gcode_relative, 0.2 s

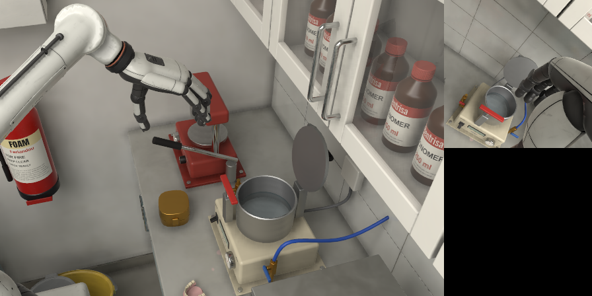R 460 246 502, 8 0 -100, 100 1 8, 100, tips 21 6 177, 30 127 178, 6 128 178, -18 128 173, -39 137 151. Camera 326 -592 1130, 22 73 -65, 96 -29 1

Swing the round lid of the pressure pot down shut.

G91 G1 X42.5 Y-7.0 Z-15.1 A0.0 B-4.3 C0.2 S80.3
M100 (thumb) 0.1 8.2 -0.1
M100 (index) 0.0 -7.6 -0.1
M100 (middle) 0.0 -8.3 0.0
M100 (ring) 0.0 -8.4 0.0
M100 (little) -0.4 -3.9 2.0
